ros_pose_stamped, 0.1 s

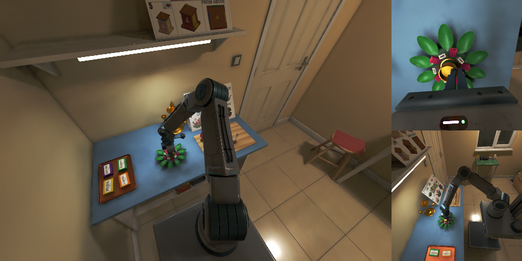R 542 46 867, 0 0 -100, -100 5 0, 4. Base. Camera -3 117 1628, 63 -28 -72, -41 -91 0
pose: {position: {x: 0.5418, y: 0.0463, z: 0.8669}, orientation: {x: -0.691, y: 0.723, z: 0.001, w: 0.000}}
gripper: {position: 0.0043}
base: {forward: 0.0000, left: 0.0000, turn_left: 0.000}

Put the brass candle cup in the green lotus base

pose: {position: {x: 0.5416, y: 0.0462, z: 0.8627}, orientation: {x: -0.691, y: 0.723, z: 0.000, w: 0.000}}
gripper: {position: 0.0000}
